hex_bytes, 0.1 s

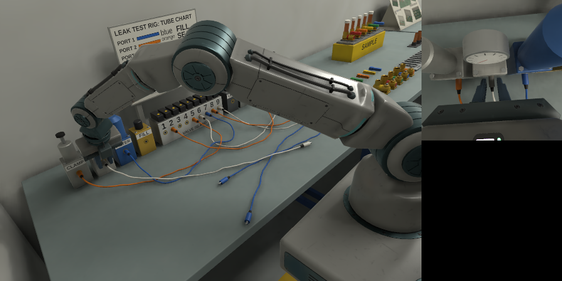R -380 448 669, -27 91 33, 78 0 63, 23. Base. Camera 1353, -6 52 85, 99 12 0

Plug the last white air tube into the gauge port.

800800800800800800C06800800800
